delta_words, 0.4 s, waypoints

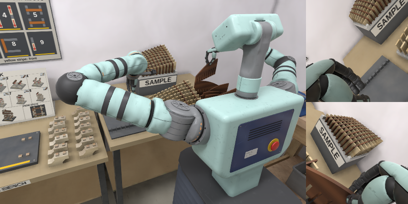R 358 395 1126, -3 100 4, -67 -5 74, 2, tips 12 32 104, 18 46 105, 3 47 106. L -82 437 813, 0 100 1, 40 1 -92, 12, tips 13 -27 105, 18 -51 105, 3 -52 105. Base. Camera 658, 2 52 85, 100 -4 0

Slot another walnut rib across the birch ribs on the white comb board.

R left 40 up 7 near 26 ccw 13 close 2t501507498i499495498m500497499 L right 0 open 1t500500500m500500500 B500500500
